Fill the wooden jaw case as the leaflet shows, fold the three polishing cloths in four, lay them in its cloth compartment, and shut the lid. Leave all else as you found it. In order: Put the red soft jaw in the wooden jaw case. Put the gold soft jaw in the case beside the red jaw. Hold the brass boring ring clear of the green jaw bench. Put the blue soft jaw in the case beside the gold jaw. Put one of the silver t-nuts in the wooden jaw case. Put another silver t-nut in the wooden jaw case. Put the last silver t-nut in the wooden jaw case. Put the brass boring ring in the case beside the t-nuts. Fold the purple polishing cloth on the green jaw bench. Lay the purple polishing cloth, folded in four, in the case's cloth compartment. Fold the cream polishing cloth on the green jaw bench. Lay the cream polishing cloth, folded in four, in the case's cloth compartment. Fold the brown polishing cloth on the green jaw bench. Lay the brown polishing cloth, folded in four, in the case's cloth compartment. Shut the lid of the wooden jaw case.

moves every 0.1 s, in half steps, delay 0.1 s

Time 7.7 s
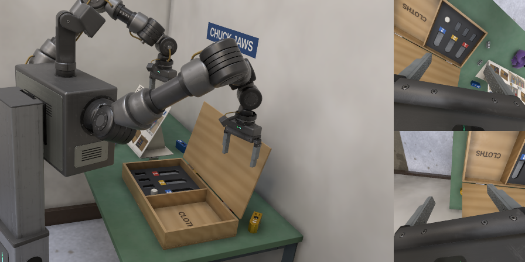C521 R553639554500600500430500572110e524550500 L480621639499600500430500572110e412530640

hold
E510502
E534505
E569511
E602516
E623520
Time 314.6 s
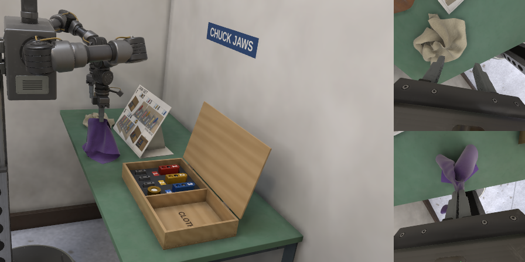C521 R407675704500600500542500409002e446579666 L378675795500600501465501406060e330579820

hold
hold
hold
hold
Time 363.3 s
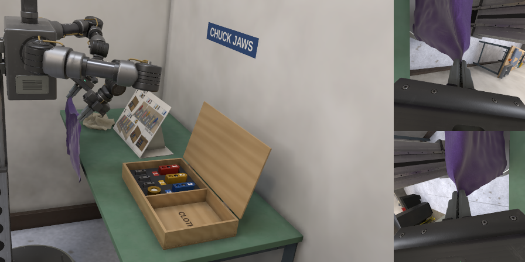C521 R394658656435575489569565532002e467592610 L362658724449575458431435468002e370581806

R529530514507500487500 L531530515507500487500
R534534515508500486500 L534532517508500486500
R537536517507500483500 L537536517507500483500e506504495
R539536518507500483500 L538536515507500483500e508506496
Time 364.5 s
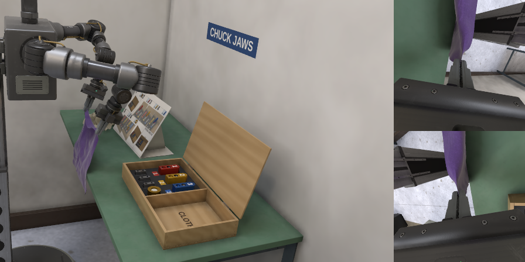C521 R413677666457590499583540539002e466596613 L381677733471590468417460461002e374586804

R543522519505500489500 L543522519504500491500
R545522523504500491500 L545520520504500491500
R545522520504500491500 L544520522504500491500
R545522520504500491500 L546520521504500491500
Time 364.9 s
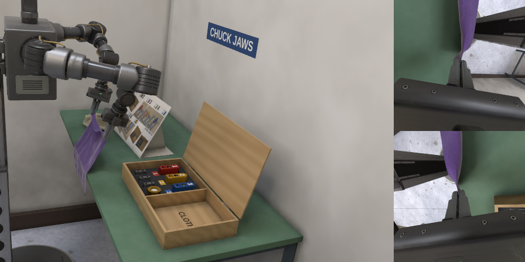C521 R421681669463593502586533540002e466597614 L389681737477593470414467460002e375588803

R545520520504500491500 L545522520504500491500
R544520522504500491500 L545520520504500491500
R545520520504500491500 L544520522504500491500e510502493
R545520520504500491500 L544520522504500491500e514500491
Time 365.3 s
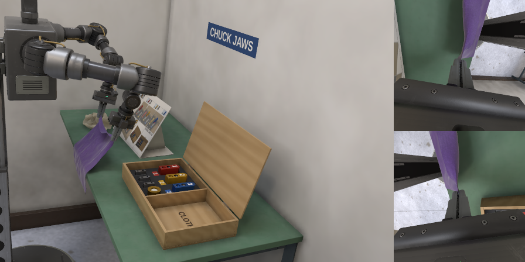C521 R430686674469595505587527541002e466598616 L399686741483595473413473460002e377590801

R545520520504500491500 L544520522504500491500
R545520520504500491500 L545520520504500491500
R539518518503500492500 L540518519505500494500
R533514516503500492500 L534514515505500494500
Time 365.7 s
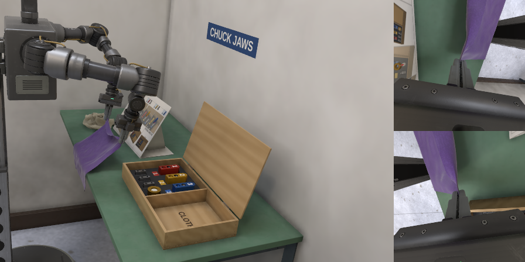C521 R437689677474596507589522541002e466598617 L406689745488596475411478459002e378590800

R523510512 L523510512
R517508507502500497500 L517508507501500496500
R509504504
hold
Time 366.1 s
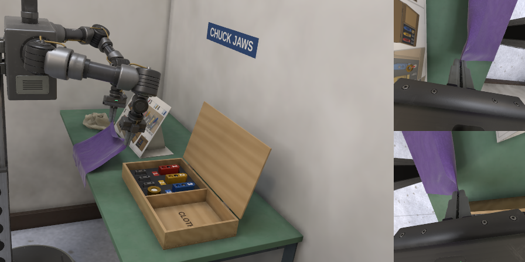C521 R443691680477597508589518542002e465599619 L411691747491597477411482459002e380591799

hold
hold
hold
hold
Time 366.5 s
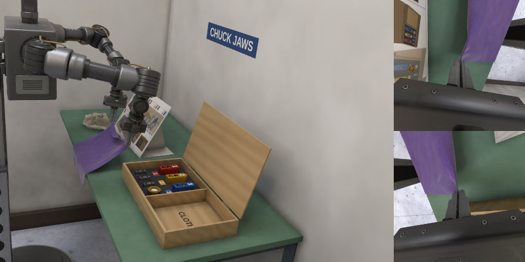C521 R443692680477597508589518542002e465599619 L412692747491597477411482459002e379591799

hold
hold
hold
hold
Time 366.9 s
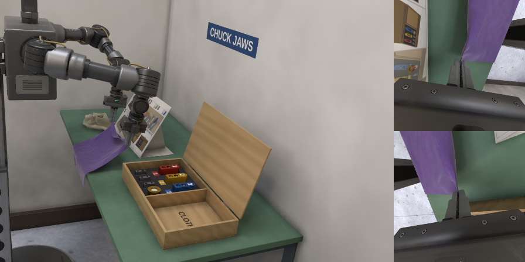C521 R443692680477597508589518542002e465599619 L412692747491597477411482459002e379591799

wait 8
R503500500 L503500502
R506500502 L508500503
R514500505 L514500508
R519500508 L519500508
R526500512501500498500 L526500512
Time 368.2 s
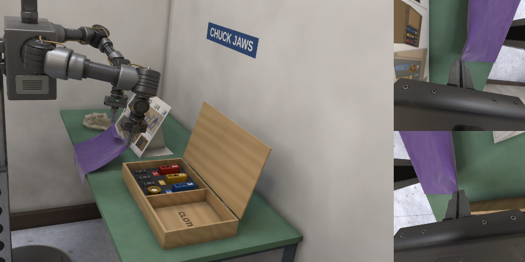C521 R444692680477597508589518542002e465599619 L413692748491597477411482459002e380591799

R531500515 L531500512
R533500516 L534500515501498498500
R533500516 L534500517
R534502515 L534500517
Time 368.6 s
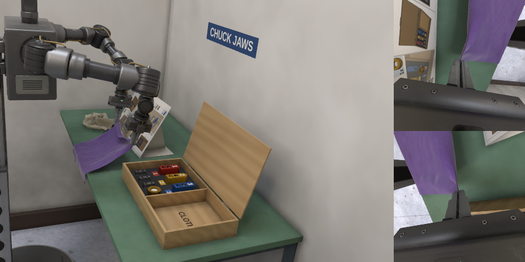C521 R449692683477597509589517542002e465598621 L418692750492597477411482459002e382591797

R534500515 L533500516
R529500514 L528500513
R523500512 L525500510
R517500507 L517500507
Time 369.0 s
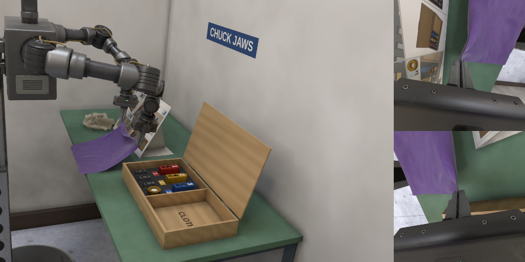C521 R456692686477597509589517542002e465598625 L424692753492597477411483458002e384591795

R514500505 L511500505
L505500504
hold
hold
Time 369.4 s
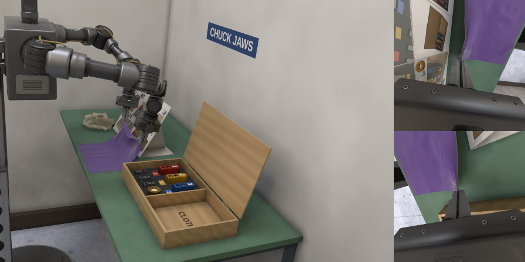C521 R458692687477597509589517542002e464598626 L427692754492597477411483458002e385591794

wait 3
R497500500
hold
hold
R500500500
hold
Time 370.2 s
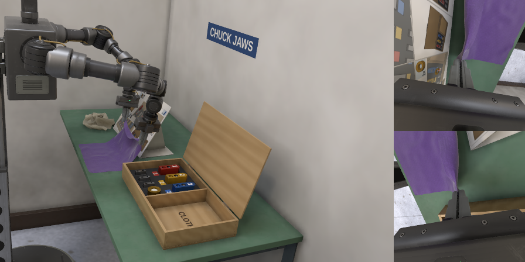C521 R458692687477597509589517542002e464598626 L427692754492597477411483458002e385591794

hold
R495500496 L497500498
R489500495500500497500 L491500496503500500500
R481500492e503494492 L481498492504500498500
R474498488501500496500 L472498487
R466498483502500494500 L463498483504502495500
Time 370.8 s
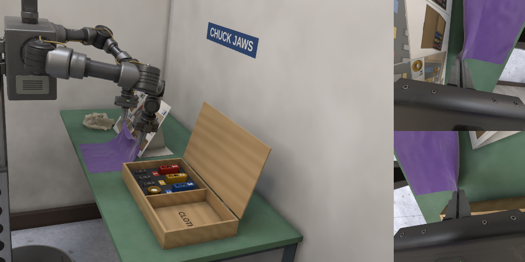C521 R456692686479597509589516542002e464598625 L425692753493597478411484458002e385591794

R458498480500500493500 L458498482504502495500
R456500478500500493500 L455498480506502495500
R455500480500500493500 L455498480505500496500
R455502480500500493500 L454502479505500496500
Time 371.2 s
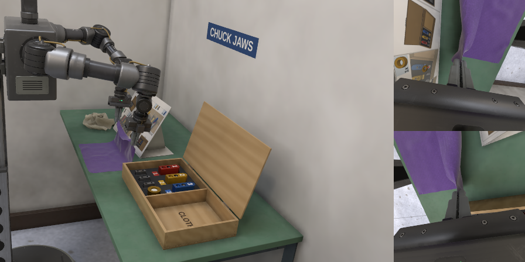C521 R448692682483598509590512542002e465597622 L417692750496598482410488458002e381591797

R455504480500500493500 L455504480504500495500e487498511
R455508480500500493500 L455508480504502495500
R455510480502500494500 L457510481505500494500
R456514478502500494500 L457514481504500495500
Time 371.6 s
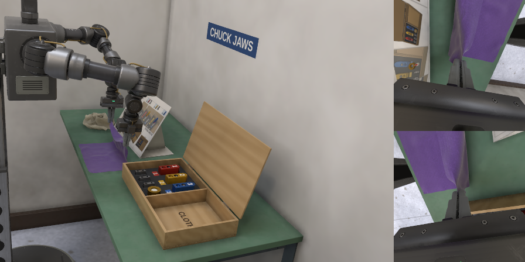C521 R440693679488599510591507542002e465599619 L409693746499599484409492458002e379591799

R458516480502500494500 L457516481502500494500
R460518481502500494500 L460516481502500494500
R458518482504500495500 L458518480503500492500
R458520482504500495500 L460520481
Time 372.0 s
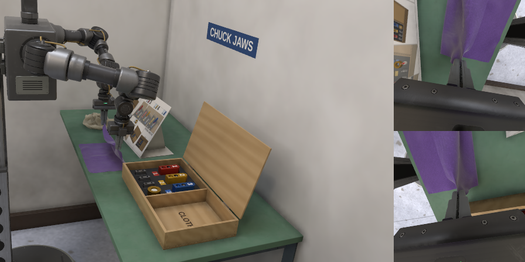C521 R431696674492599511591502542002e465603618 L400696742503599487409497458002e377595800

R461522482504500495500 L461522482502500494500
R466524483502500494500 L465524484
R467528484 L466528485502500497500
R468530487 L469530485502500497500
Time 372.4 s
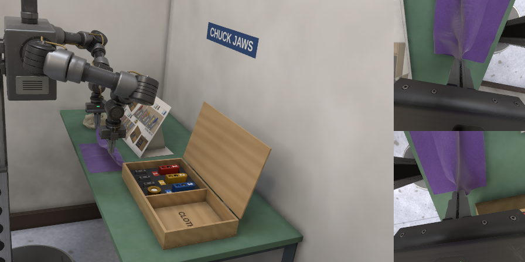C521 R426700672495599513591499542002e464607618 L394700740506599488409500458002e376599800

R468532487501500498500 L469530485
R471532486502500497500 L469530485
R472530484 L472530487500500497500
R474530488 L474530488
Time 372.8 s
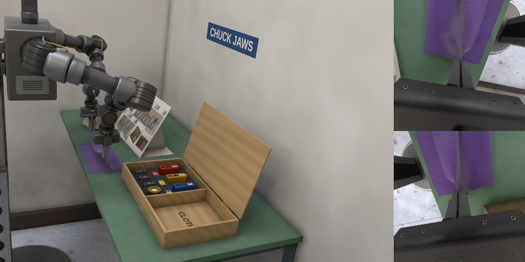C521 R420706669497599514591497542002e462613619 L388706737507599489409502458002e376606799

R477530491501500498500 L477530491501500498500
R483530493 L481530492501500498500
R484530491e492520501 L486530492
R486530492e492520501 L487530493
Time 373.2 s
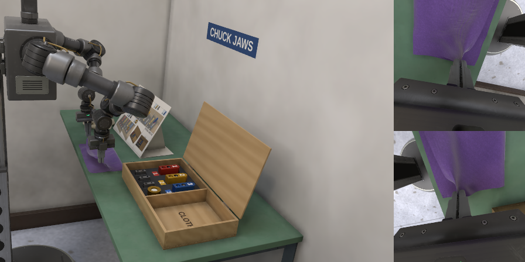C521 R416712667498599514591496541002e460619619 L384711735509599489409503458002e374612799

R486528492e490522500 L487528493
R487526493e491522496 L486526495
R491520496e491520496 L488522496
R492516497 L491516496
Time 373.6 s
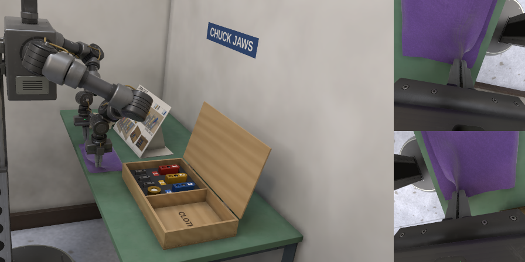C521 R413717666497599514591496541002e459623618 L382716734509599489409503458002e372617798

R497510498 L495512496
R498506499
R498502499 L500502500
hold
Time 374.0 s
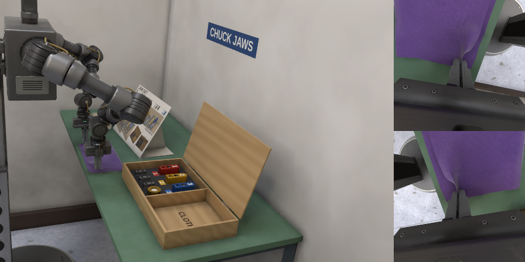C521 R413719666497599514591496541002e458625618 L381719734509599489409503458002e372619798

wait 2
R500500500500500500540 L500500500500500500540
R500500500500500500540 L500500500500500500540
R500500500500500500540 L500500500500500500540
R500500500500500500538 L498500499500500500540
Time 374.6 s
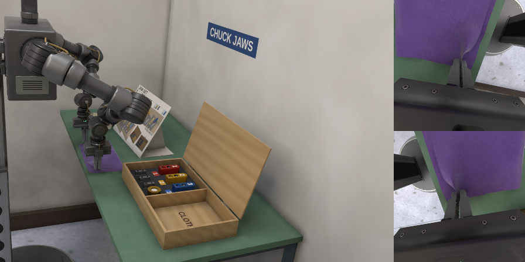C521 R413719666497599514591496541012e458625618 L381718734509599489409503458002e371619798

L498500499500500500534
hold
hold
hold
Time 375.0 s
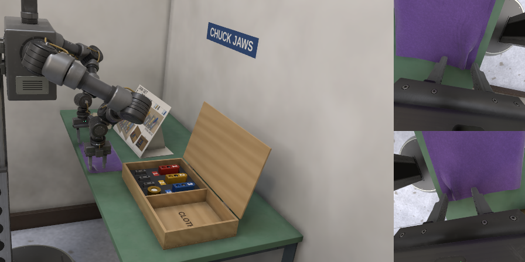C521 R413719666497599514591496542050e458625618 L381719734509599489409503458050e371619798

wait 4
L500498500
R500496500 L500494500
R500492500 L499488502e508486499
R501486498 L500480503
R500480497 L500470503
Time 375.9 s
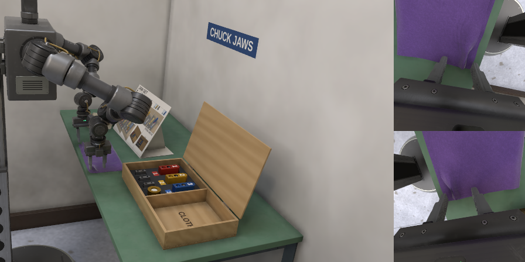C521 R413718666497599514591496541050e458625618 L381717734509599489409503458050e372619798

R500474497 L499460502
R501466498 L499454504500498500500
R502464497 L502456504500492500500
R502462497498502499500 L506462502502486501500
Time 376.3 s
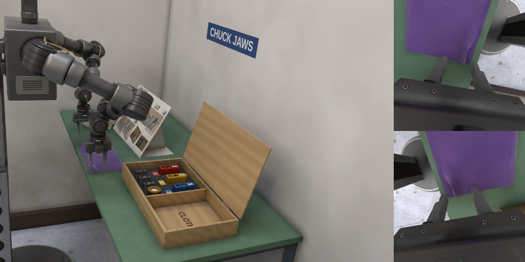C521 R413713665497599514591496541050e459622618 L381710734509599489410503457050e374613799

R502466497497508500500 L511474498500476503500
R501470498497512500500 L516482495500470503500
R501476498499518502500 L519488494499464504500
R500480500499522502500 L521488495499462504500
